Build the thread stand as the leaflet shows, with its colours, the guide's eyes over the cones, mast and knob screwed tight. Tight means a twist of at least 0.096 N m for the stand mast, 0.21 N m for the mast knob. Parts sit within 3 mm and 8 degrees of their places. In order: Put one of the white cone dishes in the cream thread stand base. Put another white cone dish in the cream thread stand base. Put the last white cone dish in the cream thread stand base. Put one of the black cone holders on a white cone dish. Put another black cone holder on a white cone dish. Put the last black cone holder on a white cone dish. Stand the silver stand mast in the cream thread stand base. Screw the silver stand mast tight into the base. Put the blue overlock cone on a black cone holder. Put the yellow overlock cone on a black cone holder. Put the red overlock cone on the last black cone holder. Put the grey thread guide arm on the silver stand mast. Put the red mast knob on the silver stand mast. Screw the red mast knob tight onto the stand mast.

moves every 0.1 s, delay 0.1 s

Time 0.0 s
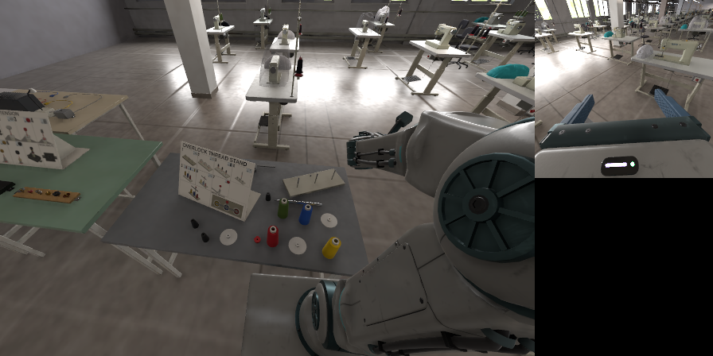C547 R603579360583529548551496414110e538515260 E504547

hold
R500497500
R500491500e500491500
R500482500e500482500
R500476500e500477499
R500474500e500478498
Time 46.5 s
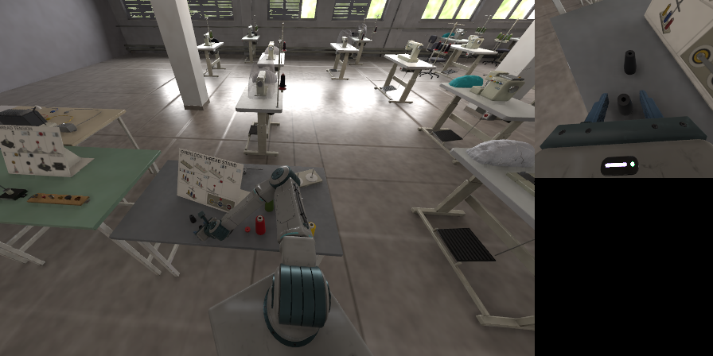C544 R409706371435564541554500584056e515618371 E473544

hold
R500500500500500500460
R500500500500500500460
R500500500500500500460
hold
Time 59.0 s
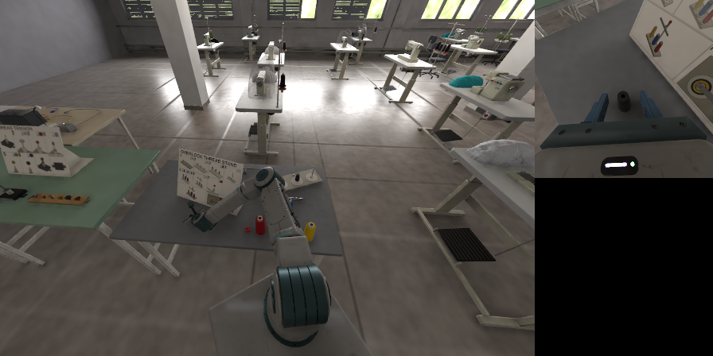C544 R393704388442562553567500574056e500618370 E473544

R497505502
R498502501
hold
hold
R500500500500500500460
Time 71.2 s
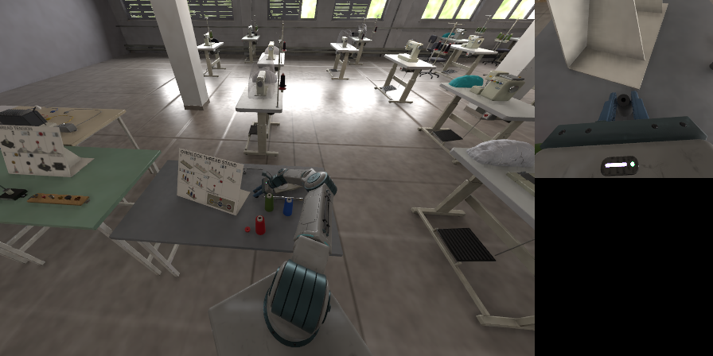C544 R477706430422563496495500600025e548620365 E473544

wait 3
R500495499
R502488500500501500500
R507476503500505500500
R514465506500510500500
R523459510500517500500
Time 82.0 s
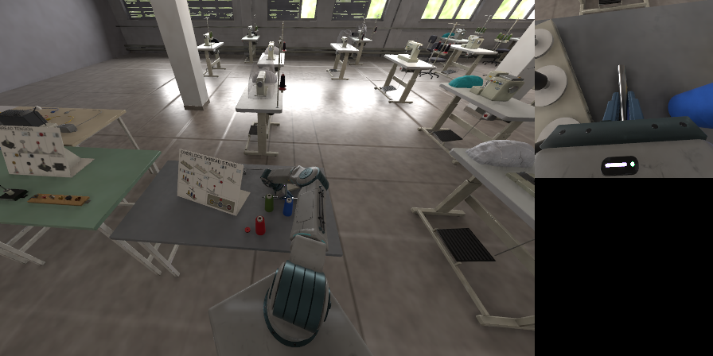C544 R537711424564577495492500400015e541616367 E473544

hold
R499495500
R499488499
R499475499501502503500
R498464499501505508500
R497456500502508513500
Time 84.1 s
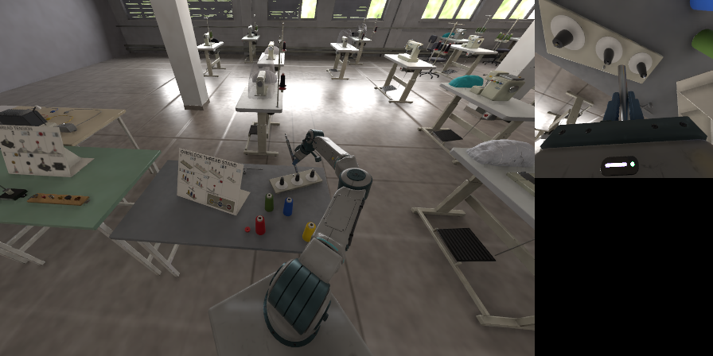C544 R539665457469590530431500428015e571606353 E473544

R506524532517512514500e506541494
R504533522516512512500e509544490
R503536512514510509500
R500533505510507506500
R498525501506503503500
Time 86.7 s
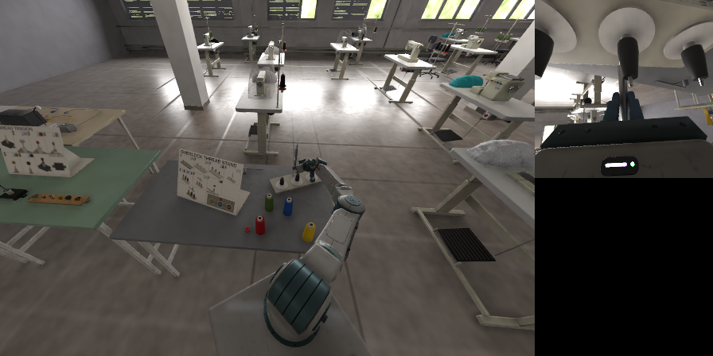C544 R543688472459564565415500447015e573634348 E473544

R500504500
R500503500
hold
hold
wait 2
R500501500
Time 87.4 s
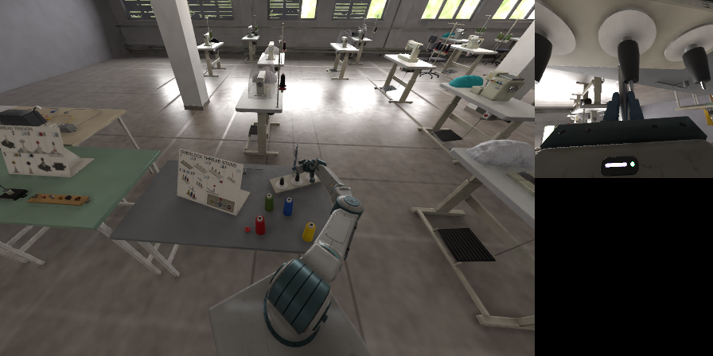C544 R542690472459564565415500447015e572635348 E473544

hold
R500503499
R500503499
R500503500
R500502500
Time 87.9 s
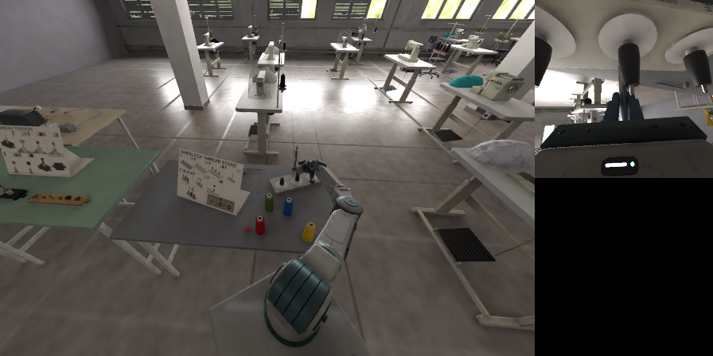C544 R543691472459564565415500447015e572636348 E473544

hold
hold
R500501499499500499526
hold
R499499500500500500500
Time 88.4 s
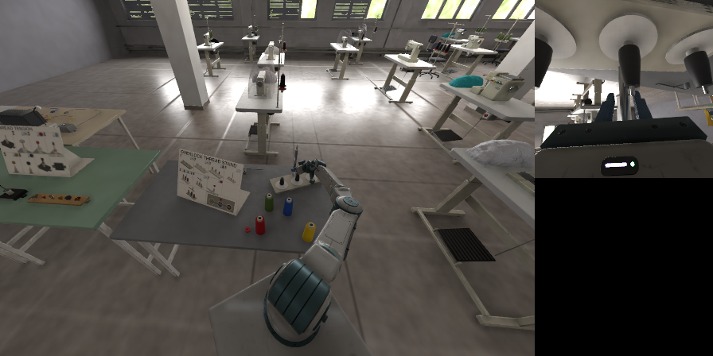C544 R543691472459564565415500447033e572636348 E473544

hold
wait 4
R501496498
R502490496
R505479492500499500500
R507469488498497499500
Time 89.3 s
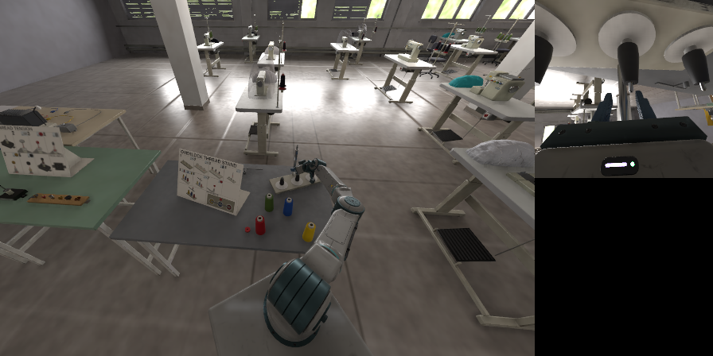C544 R543689471459564565415500447041e574634347 E473544

R508463483496493497500
R507462481493487494500
R507465480490482492500
R506469480489478490500
R506473480489476488500
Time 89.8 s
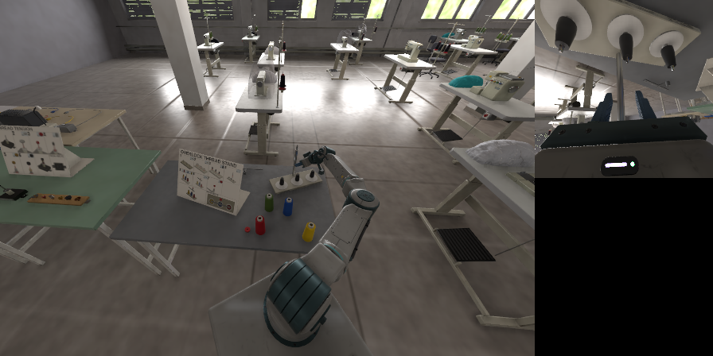C544 R547672463455573551426501433041e579621346 E473544

R506475481489475487500
R506476482490476486500
R506477482492476485500
R508477482494476484500
R509476482495476484503
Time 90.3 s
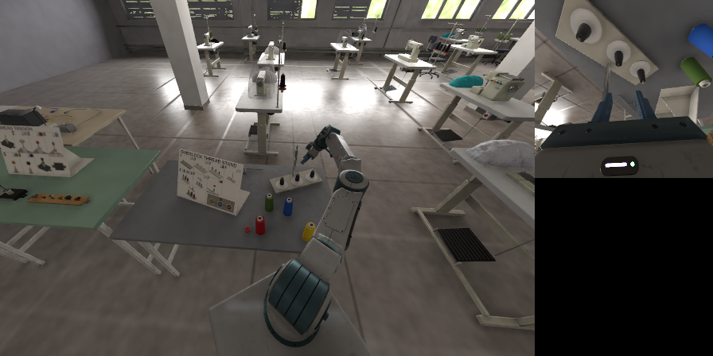C544 R551658453460590518461501408041e568607355 E473544

R510476483496476483500
R511475483497476483496
R511473482499476483500
R512471481500478484500
R511472482501482488500e513478487
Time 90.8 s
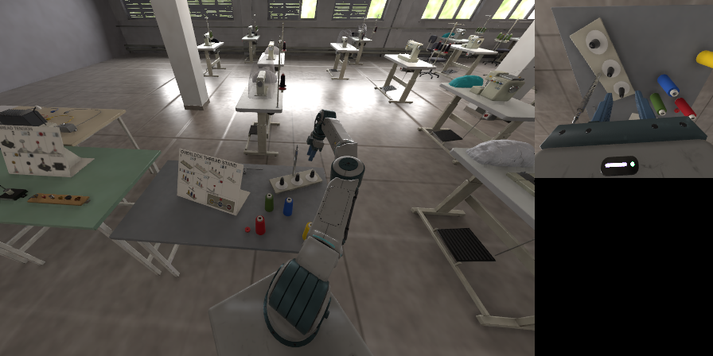C544 R556645444486599500504501400040e564594356 E473544

R509475484501487491500e513483487
R507483489500493495500
R504490493500497498500
R501497497
hold
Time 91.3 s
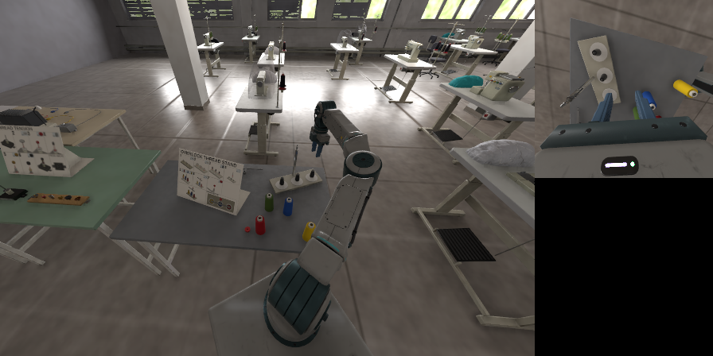C544 R561634437500600500525500403040e569585350 E473544

hold
B504500500
B515500500
B530500500
B544500500
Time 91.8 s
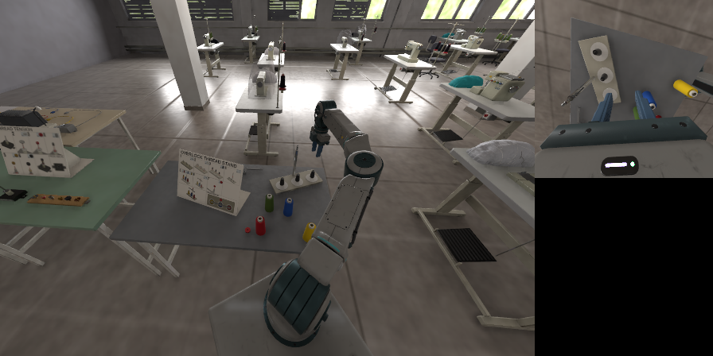C544 R560634437500600500525500403040e569585351 E473544

B553500501
B557500500
B555500500
B548500500
B537500500
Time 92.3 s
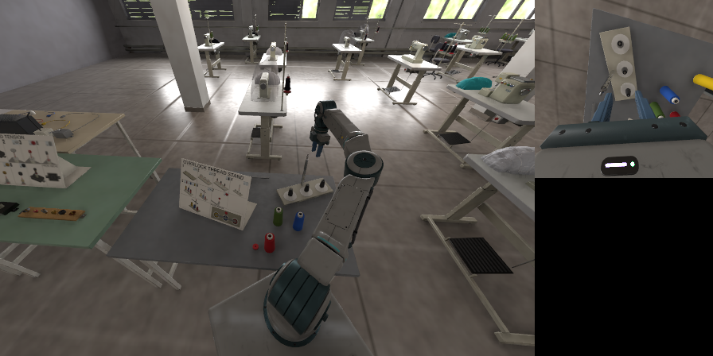C544 R561634436500600500525500403040e569585349 E473544

B522500500
hold
hold
hold
hold
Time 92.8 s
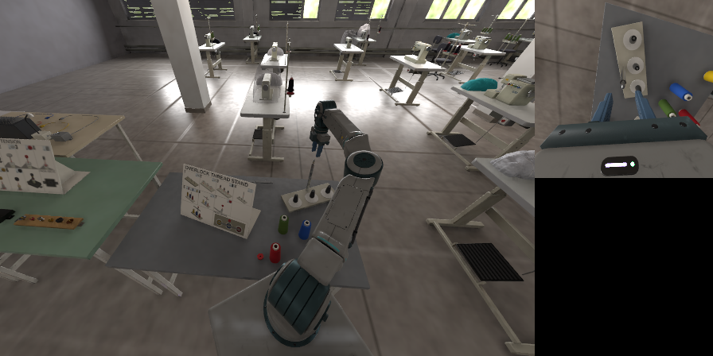C544 R561634437500600500524500403040e569585350 E473544

hold
hold
R500503500
R500509501
R499516501
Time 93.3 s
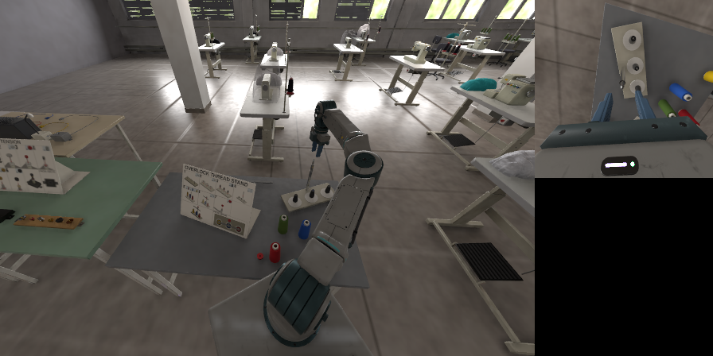C544 R561634437500600500525500403040e569585350 E473544

R499521501
R499526501
R500528501500500500497
R500528501500500500507
R500527501500500500496
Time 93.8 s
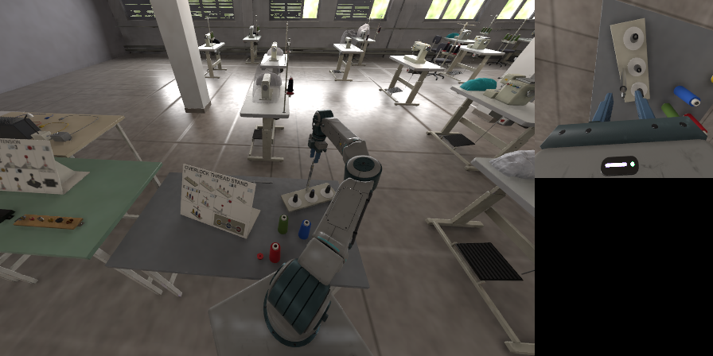C544 R560646437500600500525500403037e571591350 E473544

R500524501
R500522500500500500495
R500516500
R499510500
hold
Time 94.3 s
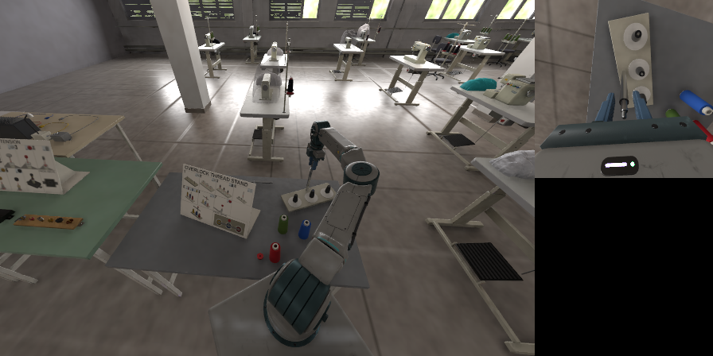C544 R560658437500600499525499403032e572596351 E473544

R500501500
hold
R500500500500500500468
hold
hold
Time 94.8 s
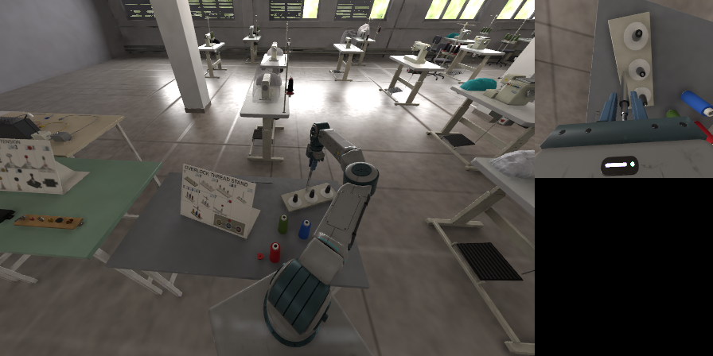C544 R560659438500600500525500403023e572597351 E473544

hold
hold
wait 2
R500500500500511500500
R500500500500523500500e501502499
R500500500500534500500
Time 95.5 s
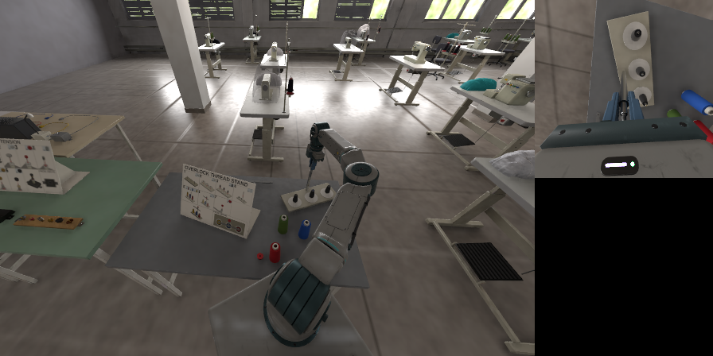C544 R560659437500600500519500402015e572597351 E473544

R500500500500540500500
R500500500500543500500
R500500500500543500500
R500500500500538500500
R500500500500529500500
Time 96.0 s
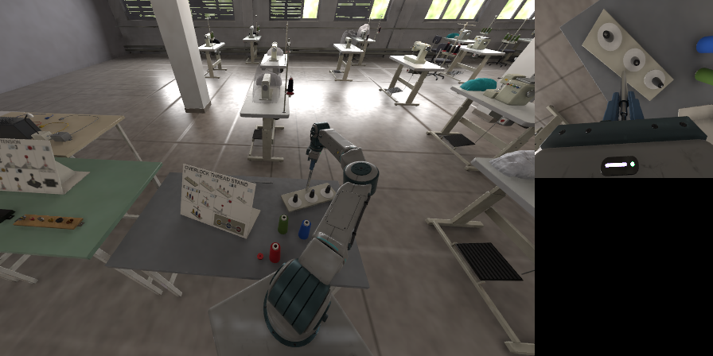C544 R560659437500600500450500413015e572596351 E473544

R500500500500516500500
hold
R499500500500501500500
hold
hold
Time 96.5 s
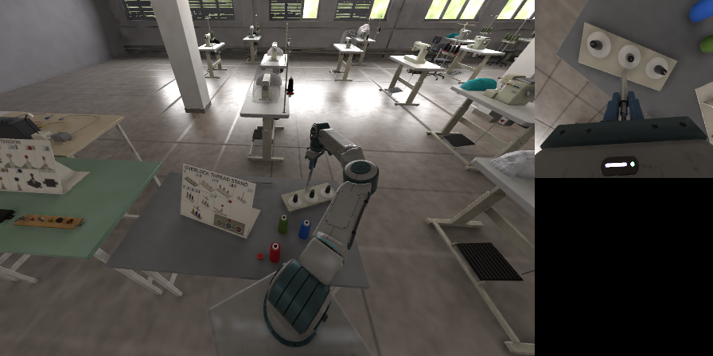C544 R560659437500600500428500430015e572595351 E473544

R500500500500500500515
hold
hold
hold
R500499500500497500500
R500499500500486500500
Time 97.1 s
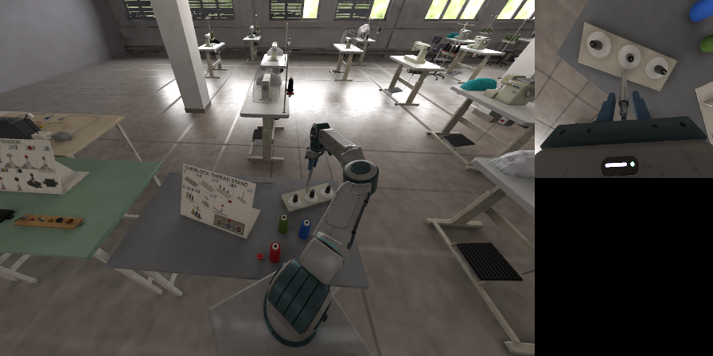C544 R560660437500600500428500430030e572595351 E473544

R500500500500473500500e502506499
R500500500500459500500
R500500500500450500500
R500500500500446500500
R500501499500445500500
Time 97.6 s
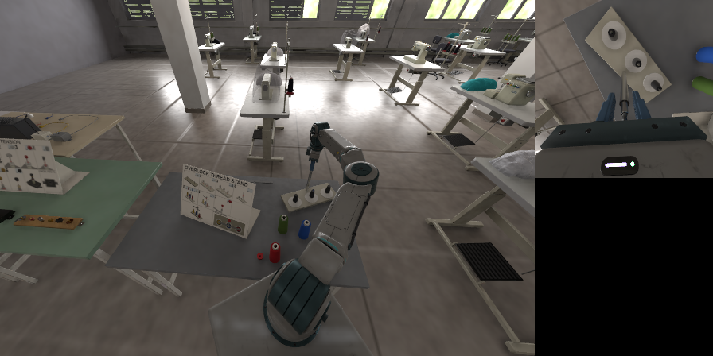C544 R560659438500600500477500403030e572596351 E473544

R500500500500444500500
R500500500500444500500e502506498
R499500500500444500500
R500500500500445500500
R500499500500445500500
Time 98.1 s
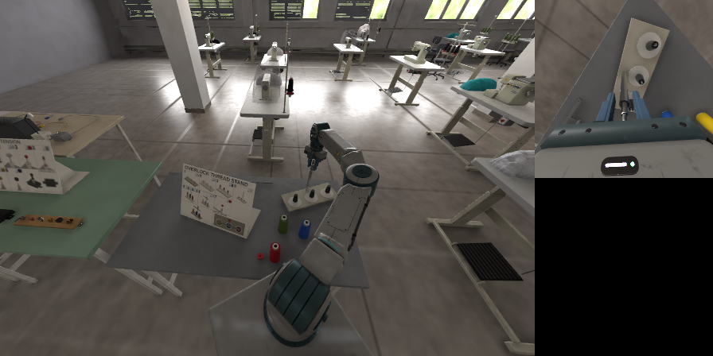C544 R560659437500600500563500422030e573599351 E473544

R500500499500445500500
R500500500500444500500
R500500500500444500500e501506501
R499500500500445500500
R500500500500445500500
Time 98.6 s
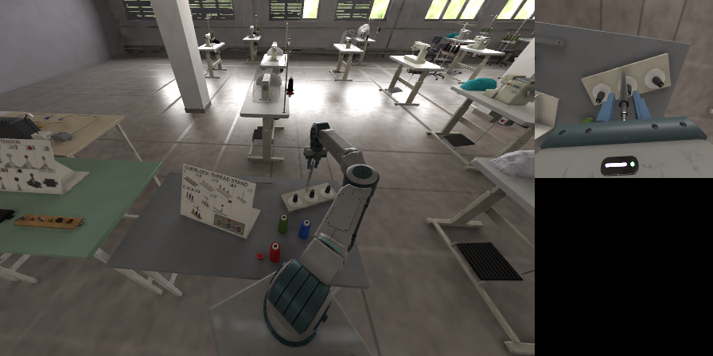C544 R560659437501600500599499513030e573600351 E473544

R500499500500445500500
R500500500500444500500
R500500500500444500500
R500500500500445500500e501505500
R500500500500445500500
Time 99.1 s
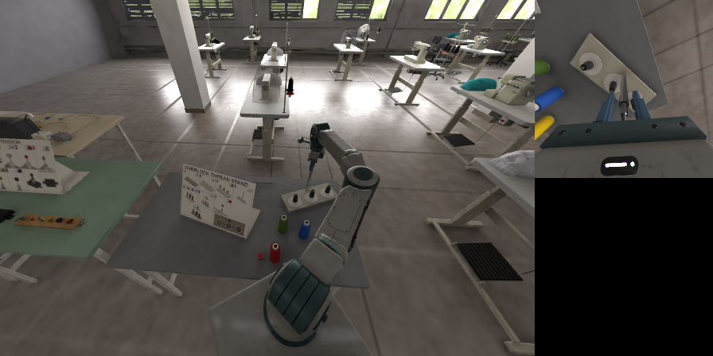C544 R560660437501600500541500591030e573601350 E473544

R500500499499445500500
R500500500499444500500
R500500500500446500500
R500500500500454500500
R500499500500464500500e500504501
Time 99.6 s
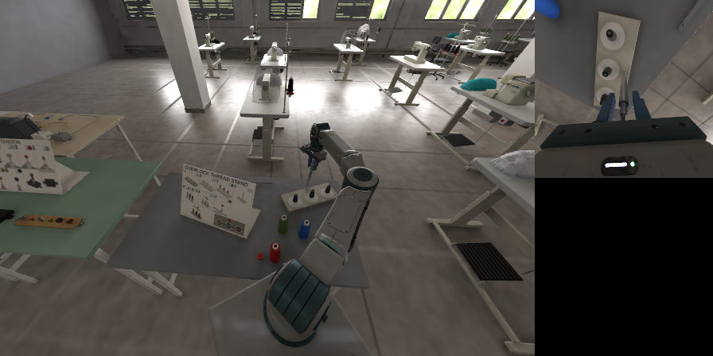C544 R560659437500600500436500577030e573602351 E473544

R499500500500479500500
hold
hold
R500499500500500500470
hold
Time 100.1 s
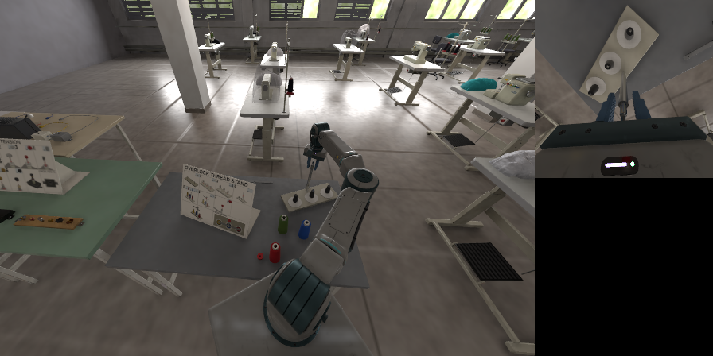C544 R560660437500600500414500551030e574603351 E473544

hold
R500500500
R500500500500503500500
R500500500500514500500
R500500500500527500500
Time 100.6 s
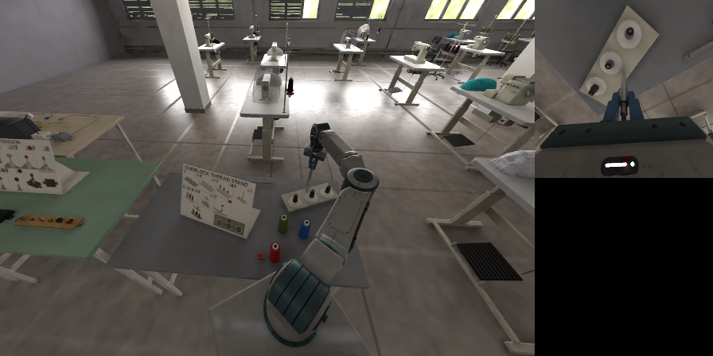C544 R560659437500600500415500552015e574603351 E473544

R500500500500541500500
R500500500500551500500
R500500500500555500500
R500500500500555500500e500499499
R500500500500555500500
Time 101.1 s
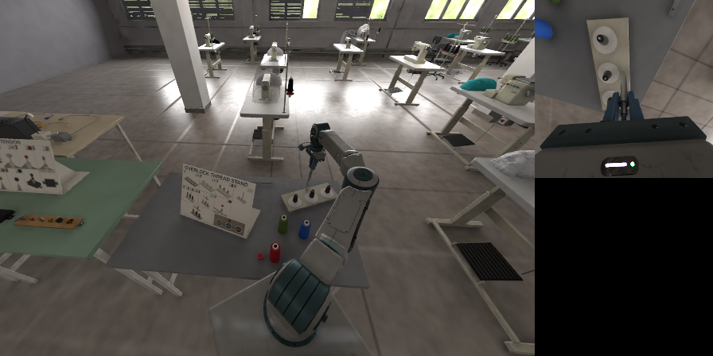C544 R560660437500600500474500597015e573601351 E473544

R500500500500555500500
R499500500500556500500e500501500
R500500500500556500500
R500500500500555500500
R500500500500555500500
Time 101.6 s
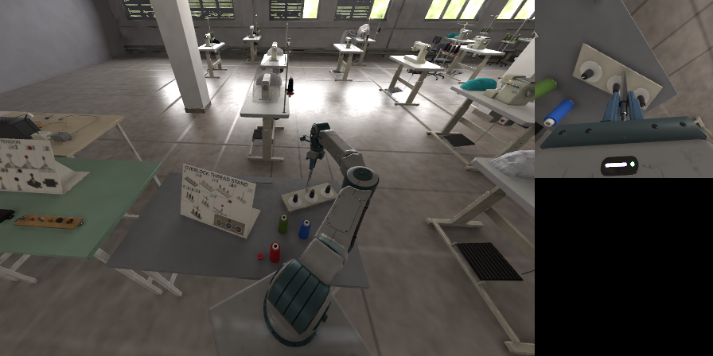C544 R560659437500600500561500579015e573601351 E473544

R500499500500556500500
R499499500500556500500
R500499500500555500500e500499499
R500499500500555500500
R500499500500556500500
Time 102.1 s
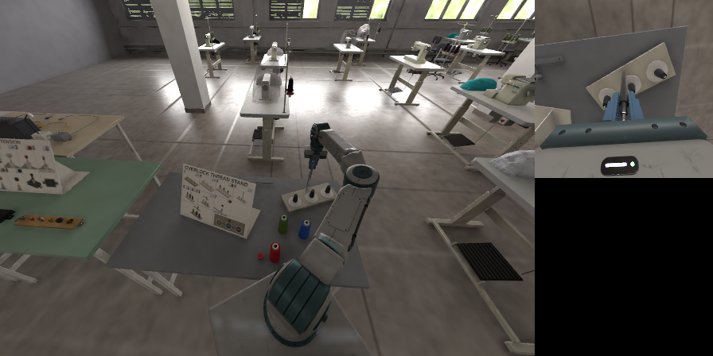C544 R560659437500600500598500480015e573599351 E473544

R499499500500556500500
R499499500500555500500e500498500
R500499500500555500500
R500499500500555500500
R500499500500556500500
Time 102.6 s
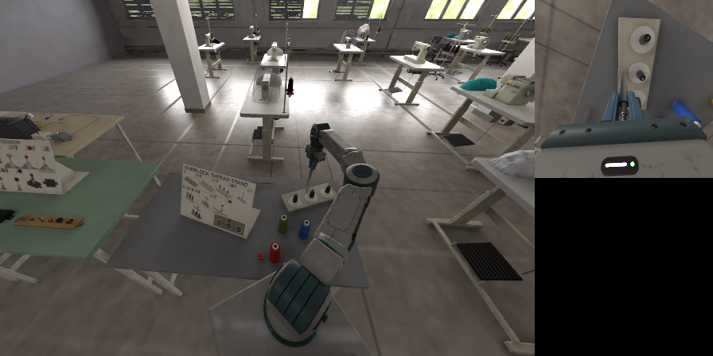C544 R560660437500600500534500406015e573598350 E473544

R500499500500556500500
R500499500500554500500e499497500
R499499500500546500500
R500499500500536500500
R500499500500521500500
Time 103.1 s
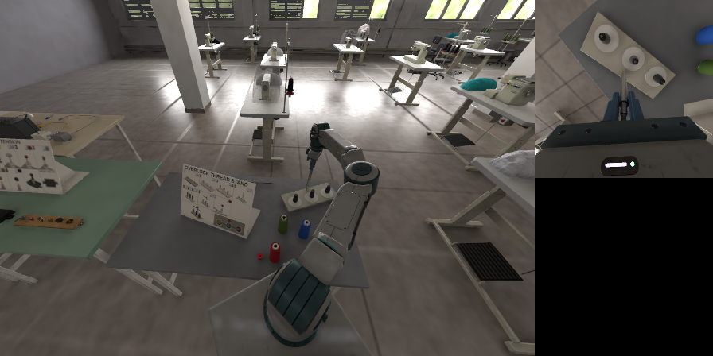C544 R560660437500600500442500418015e572596350 E473544

hold
hold
hold
hold
R499499500500500500515
hold
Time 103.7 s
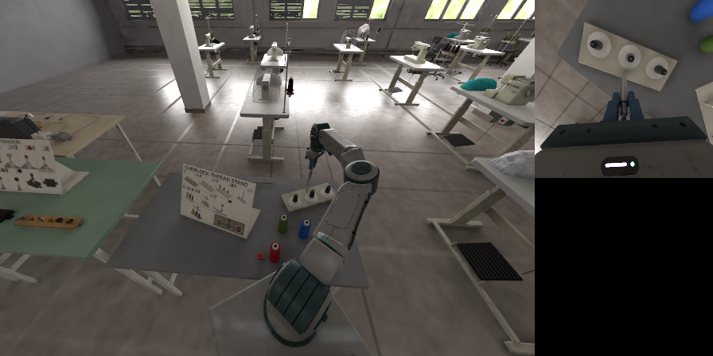C544 R560660437500600500428500430015e572595350 E473544

hold
hold
R501500499500498500500
R501500499500486500500
R500500500500472500500
R500500500500459500500e501505501
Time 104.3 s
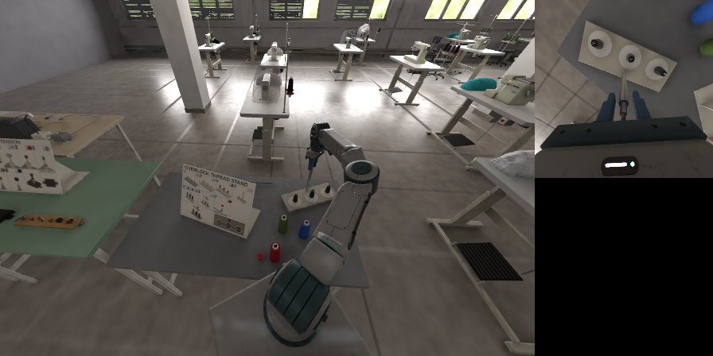C544 R560659437500600500434500425030e572595350 E473544

R499500500500450500500
R500500500500446500500
R500500500500445500500
R500500500500444500500e501505500
R500500500500444500500
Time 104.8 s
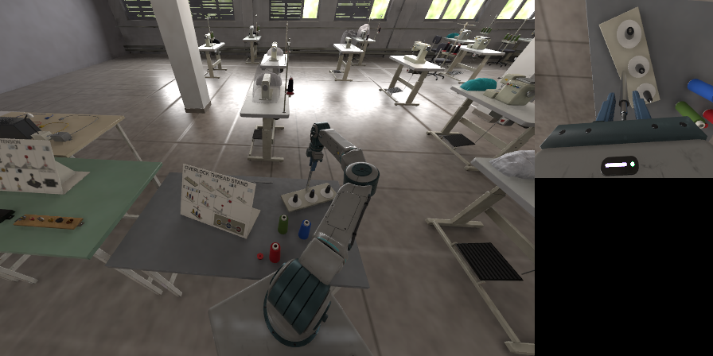C544 R560659437500600500517500401030e572597351 E473544

R500500500500445500500
R499500500500445500500
R500500500500444500500e501504499
R500500500501444500500
R500500500500445500500
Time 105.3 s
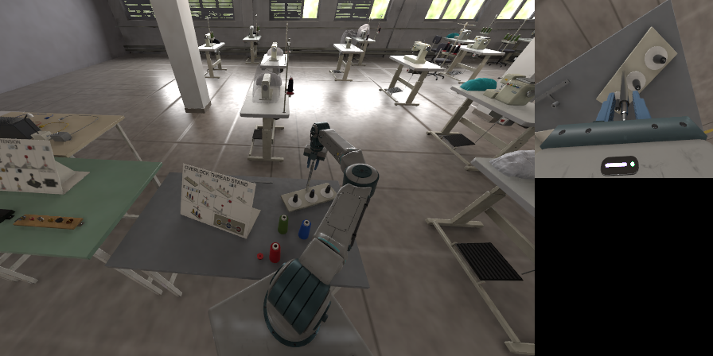C544 R560659437500600499593500463030e573599351 E473544

R500500500500445500500e501505499
R499500500500444500500
R500500500500444500500
R500499500500445500500
R500499500500445500500
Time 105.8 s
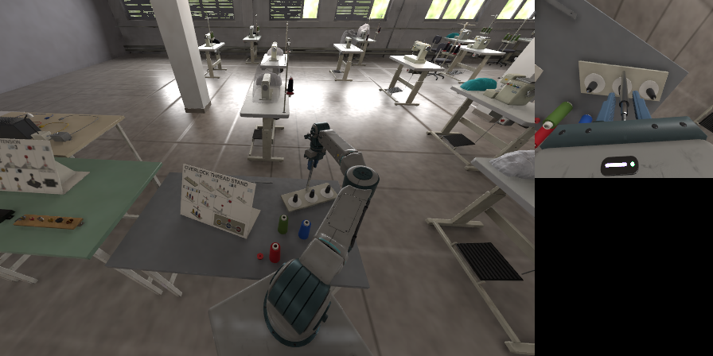C544 R560659437500600500580500560030e573600351 E473544

R500500499500445500500e501504501
R500500499500444500500
R500500500500444500500
R500500500500445500500
R500500500500445500500
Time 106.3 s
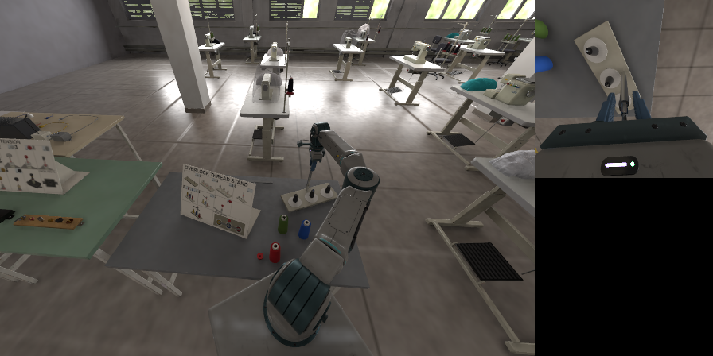C544 R560659437500600500491500600030e574601350 E473544

R500500500500446500500e500506502
R500500500500454500500
R500500500500464500500
R500500500500479500500
hold
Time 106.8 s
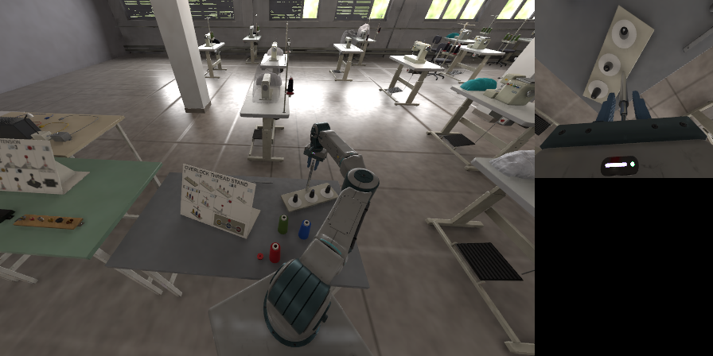C544 R560659437500600500418500557030e574603350 E473544

R500500500
R500499500500500500470
hold
hold
hold
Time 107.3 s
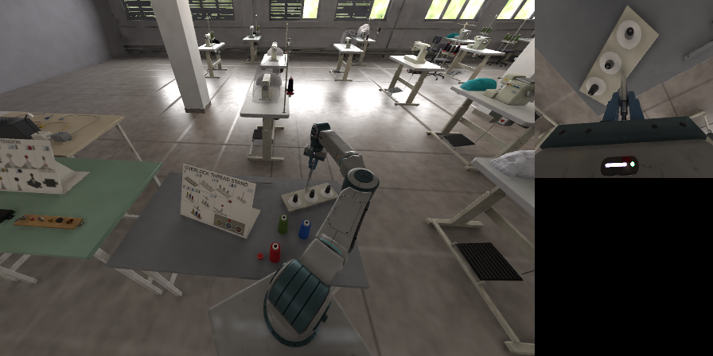C544 R560659437500600500414500551016e574603350 E473544

R500500500500503500500
R500500500500514500500
R500500500500527500500
R500500500500541500500
R500500500500551500500
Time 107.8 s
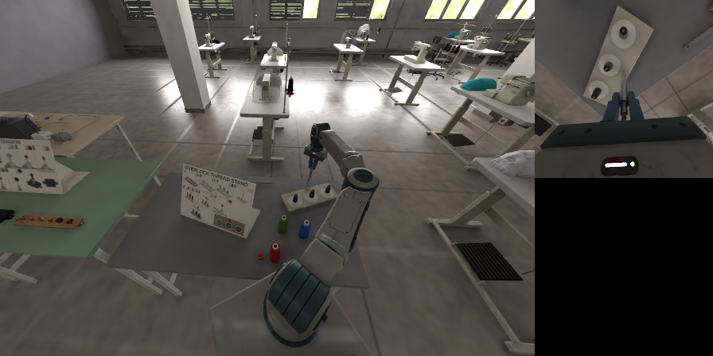C544 R560659437500600500422500562015e574603350 E473544

R500500500500555500500
R500500500500555500500e500500500
R500500500500555500500
R500500500500555500500
R499500500500556500500
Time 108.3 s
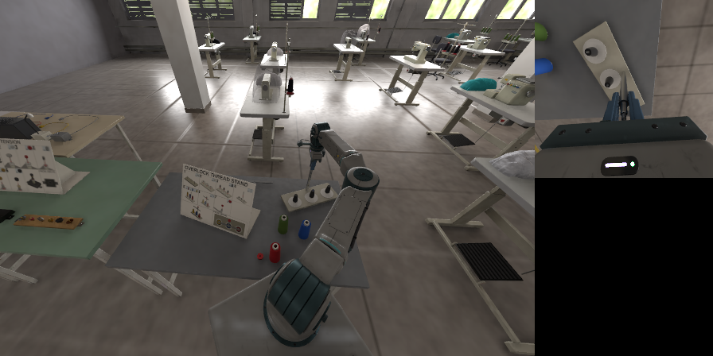C544 R560659437500600500504500600015e574601350 E473544

R499500500500556500500e500500499
R500500500500555500500
R500500500500555500500
R500500500500555500500
R500500500500556500500
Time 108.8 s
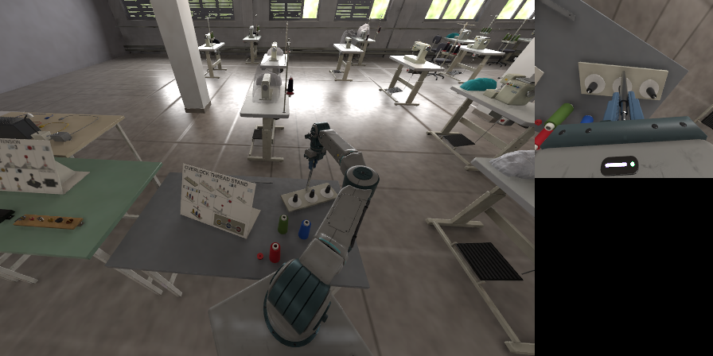C544 R560659437500600500592500540015e573600351 E473544

R500500500500556500500e500499499
R499500500500555500500
R500500500500555500500
R500499500500556500500
R500499500500556500500e500498499
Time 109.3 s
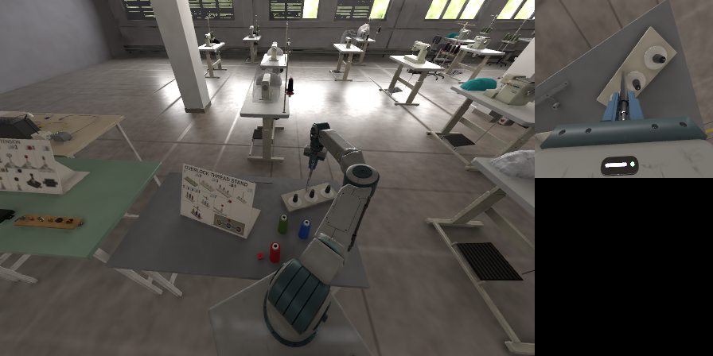C544 R560659437500600500582500443015e573599351 E473544

R500499500500555500500
R500499500500555500500
R499499500500556500500
R499499500500556500500e500498499
R500499500500554500500
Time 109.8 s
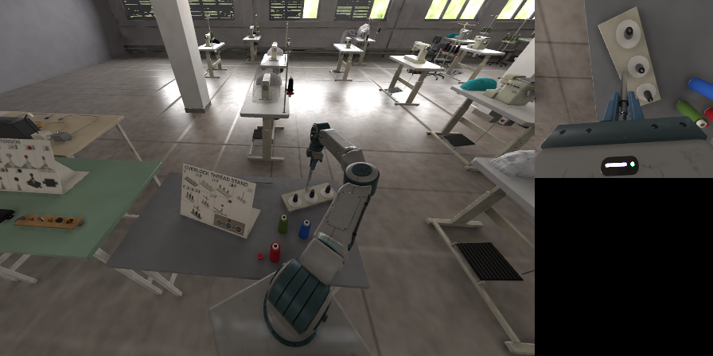C544 R560659437500600500505500400015e572597350 E473544

R500499500500546500500
R500499500500536500500
R500499500500521500500
hold
hold
